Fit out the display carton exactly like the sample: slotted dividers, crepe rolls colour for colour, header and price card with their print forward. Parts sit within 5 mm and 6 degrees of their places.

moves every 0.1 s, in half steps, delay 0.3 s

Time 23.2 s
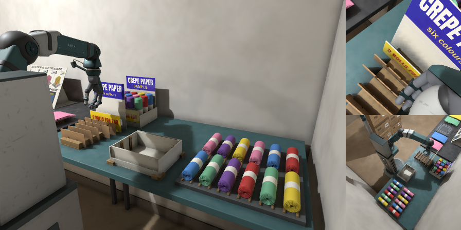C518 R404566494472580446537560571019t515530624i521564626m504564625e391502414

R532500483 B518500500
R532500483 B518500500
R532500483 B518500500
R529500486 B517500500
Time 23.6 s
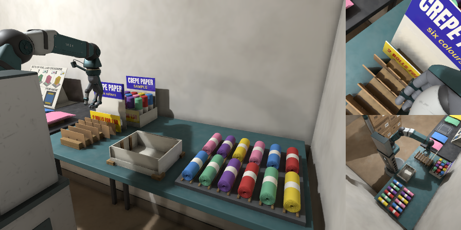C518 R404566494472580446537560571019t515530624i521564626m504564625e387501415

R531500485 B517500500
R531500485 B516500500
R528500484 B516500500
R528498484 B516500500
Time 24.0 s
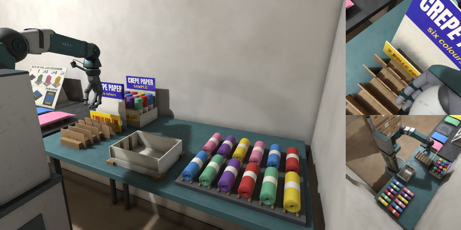C518 R404566494472580446537560571019t515530624i521564626m504564625e382500417

R527498487 B515500500
R525500488 B514500500
R525500488 B514500500
R521500489 B513500500
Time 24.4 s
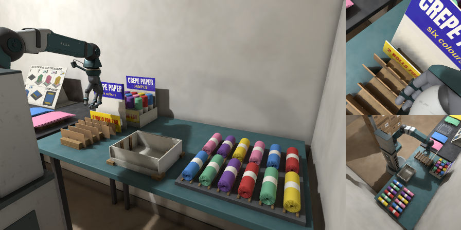C518 R405566494472580446536560571019t515530624i521564626m504564625e378499418

R520500490 B512500500
R521500489 B511500500
R520498490 B510500500
R516500491 B509500500
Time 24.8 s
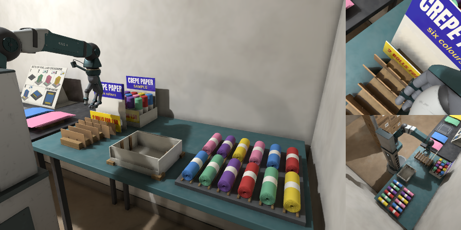C518 R404566494472580446536560571019t515530624i521564626m504564625e375499420

R514500492 B508500500
R513500495 B507500500
R511500495 B506500500
R509500496 B505500500
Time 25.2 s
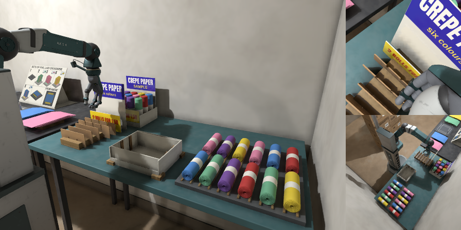C518 R405566494472580446536560571019t515530624i521564626m504564625e372499421

R505500496 B504500500
R503500497 B503500500
hold
R502498499
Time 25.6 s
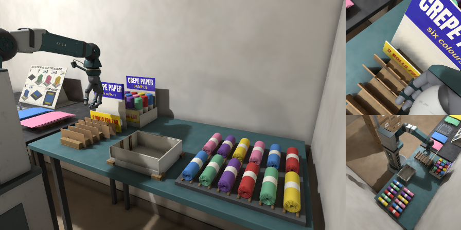C518 R405566494472580446536560571019t515530624i521564626m504564625e371499422

hold
hold
hold
R498502501506500498500
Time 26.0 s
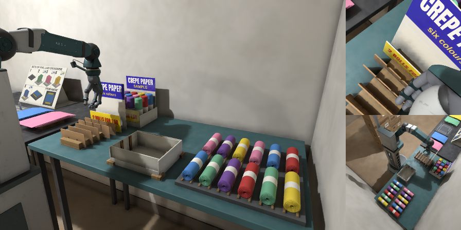C518 R404566494472580446536560571019t515530624i521564626m504564625e370499422

R495506504510500494500t500499500i500499499m500501500
R491510506516500491500t500503500i500496499m500499500
R490512506520500490500t500501501i500499500
R490514506521502489500t500504500i500497500m500499500
R490516508523502488500t500499500i500501500m500501500
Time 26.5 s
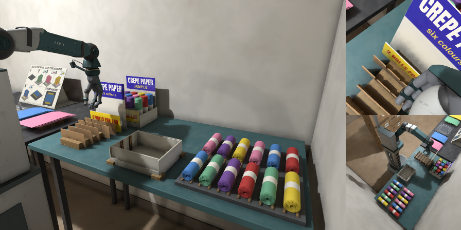C518 R404567495474582449538557573019t515530624i521564626m504564625e369497420

R490518508523500488500t499500500m500499500
R490516508523500488500t499500500i500501500m500501500
R490516506524502490500t500505499i500497500m500499500
R490516506524502490500t500501500i500499500m500498500
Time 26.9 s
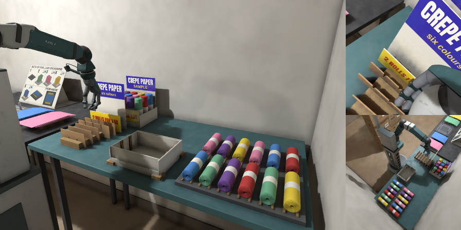C518 R402570497480590462542543580015t515532624i521561625m504563625e365493414

R489516505524500490500t501504499i500499500m500499500
R490518506524500490500t500499500m500498500
R490522506524500490500t500502500i500498500m500501500
R490524506524500490500t500498500i500501500
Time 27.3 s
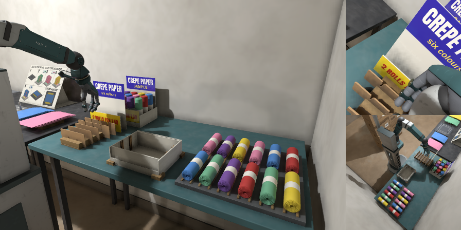C518 R401574499487597478545525586013t515534624i521560625m504563625e362489408

R491528506524500490500t500503500i500498500m500499500
R491532506520500492500t500499500i500501500
R495532504512500497500t500503500i500497500m500499500
R496526502t500498500i500501500m500499500
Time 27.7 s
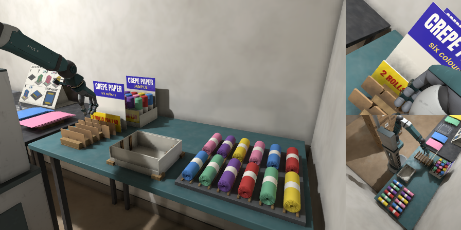C518 R399578501494600496546507589012t515534624i521560625m504562625e359487403

R500514500
R500504500500500500500
hold
hold
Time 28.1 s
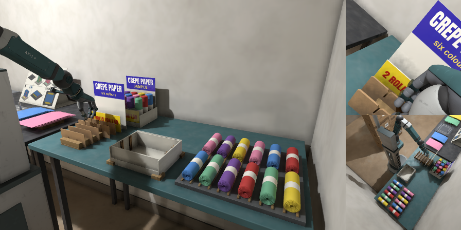C518 R398584502497600505546497589010t515535624i521559625m504561625e359487403

R500502500
R500508500
R500512500
R500512500
R500512500
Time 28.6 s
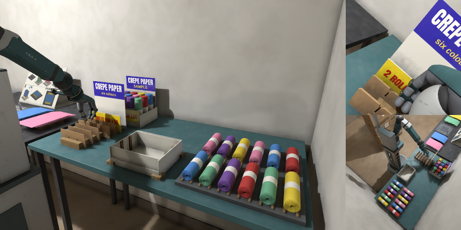C518 R398585502497600505546497589012t515533624i521561625m504560625e359487404

R501512502
R501512502
R500512500
R499512498
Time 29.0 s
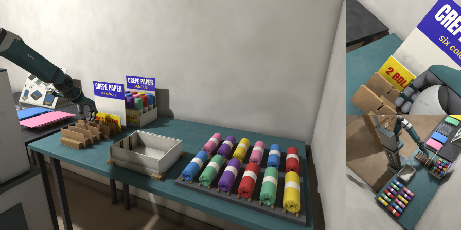C518 R398588502497600505546497589012t515533624i521561625m504560625e359488405

R500512500
R500510500
hold
hold
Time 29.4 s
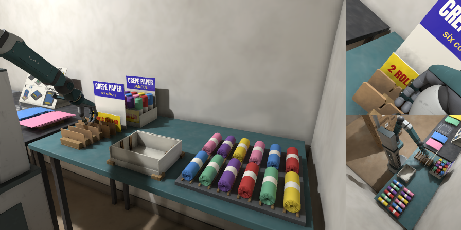C518 R398591502497600505546497589012t515533624i521561625m504560625e360488406

hold
Rt500503500i500496500m500496500
hold
Ri500496500m500496500
Rt500503500i500495500m500496500
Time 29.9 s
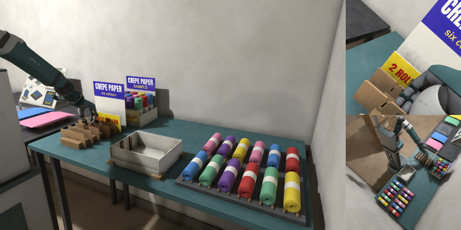C518 R398592502497600505546497589012t515533624i521561625m504560625e360489407

Rm500496500
Rt500503500i500495500m500496500
Rt500503500i500496500m500496500
Rt500503499i500497499m500499499
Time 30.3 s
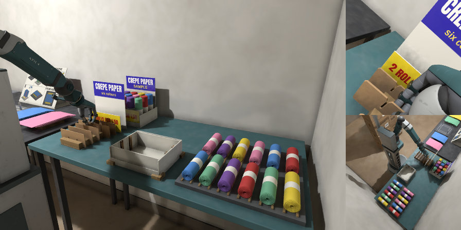C518 R398592502497600505546497589004t515537624i521555625m504555625e360489407

Rt501510496i499494497m500498498
Rt502517493i499490495m500496497
hold
Ri499489495m500495497
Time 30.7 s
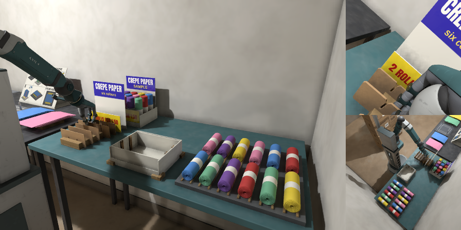C518 R398591502497600505546497589000t515537624i521552626m504553625e360489407

hold
Rm501495498
hold
R500496500
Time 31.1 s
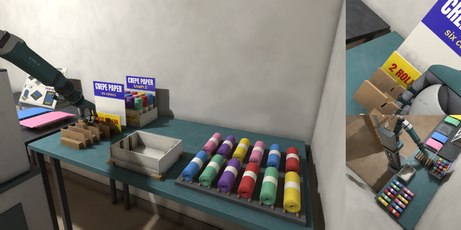C518 R398592502497600505546497589000t515539623i521552625m504553624e360489407

R500488500
R499478498
R499468498
R499462498
R500460500
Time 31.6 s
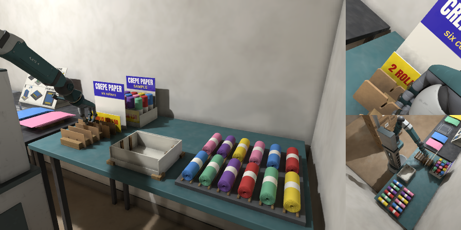C518 R398591502497600505546497589000t515539623i520552625m505553625e360488406

R500458500
R500460500
R500460500
R498460496
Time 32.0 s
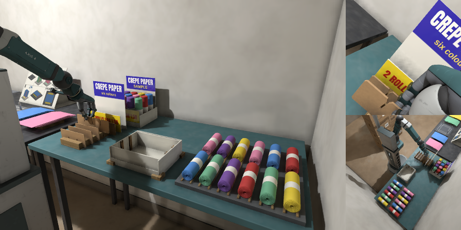C518 R398583502497600505546497589000t515539623i520552625m505553625e358487403

R495466489
R489474479
R486482471
R485486467
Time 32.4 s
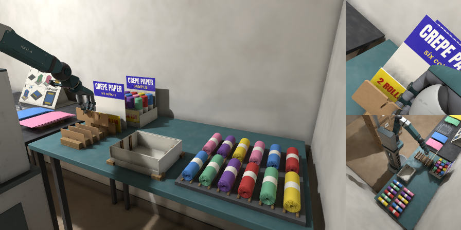C518 R398575502497600505546497589000t515539623i520552625m505553625e357486399

R485488469
R488492477
R491494484
hold
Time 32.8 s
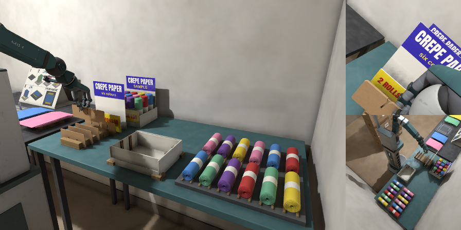C518 R395570496497600505546497589000t515539623i520552625m505553625e354484392

hold
hold
hold
B496500500
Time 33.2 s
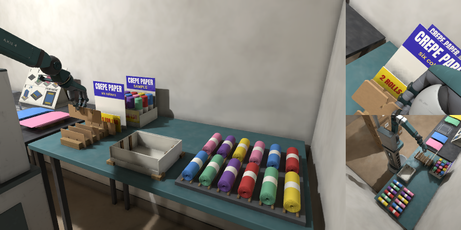C518 R393569493497600505546496589000t515539623i520552625m505553625e352483388

B487500500
B475500500
B464500500
B454500500
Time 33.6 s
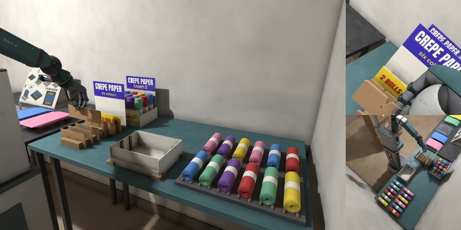C518 R393569493497600505546497589000t515539623i520552625m505553625e352483388

B446500499
B439500499
B435500499
B432500500
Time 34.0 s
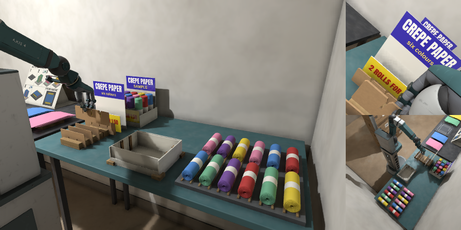C518 R406569486497600505546497589000t515539623i520552625m505553625e365483382

B431500500
B432500500
B436500500
B441500499
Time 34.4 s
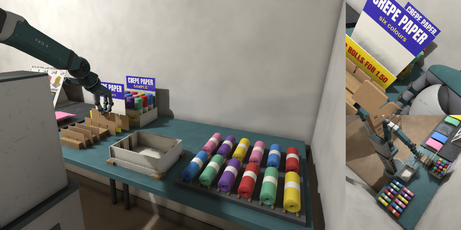C518 R430569474497600505546497589000t515539623i520552625m505553625e389483370

B448500499
B457500500
B467500500
B478500500
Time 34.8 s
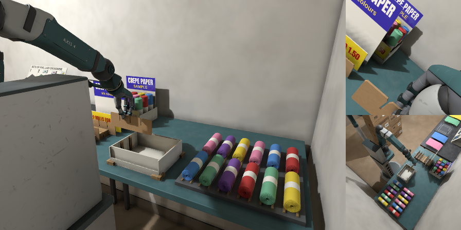C518 R455569462497600505546497589000t515539623i520552625m505553625e413483358

B489500500
hold
hold
hold
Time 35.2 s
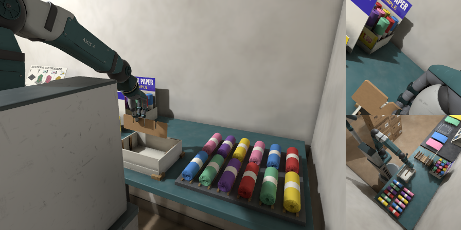C518 R468569455497600505547497588000t515539623i520552625m505553625e426483351

hold
R504502498
R507506495
R511512491501500497500
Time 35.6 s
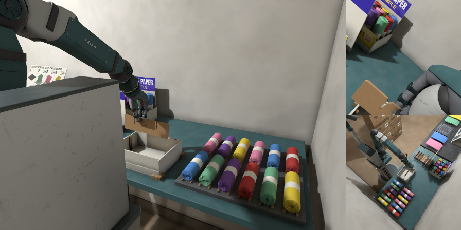C518 R468569455497600505546497588000t515539623i520552625m505553625e427483351

R513516488503500497500
R514516488503500497500t501515495i500490496m500494497
R514514488501500497500
R511510489501500497500
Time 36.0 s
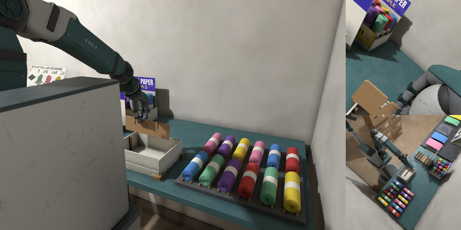C518 R470570454498600505547496588000t515539623i520552625m505553625e427483351

R508508493
R505504496
R504502498500500500500
hold
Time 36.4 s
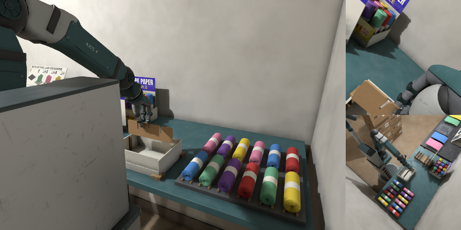C518 R472573452501600507547494588000t515539624i521552625m505553625e427483350

hold
hold
R500504500
R500508500
R500512500
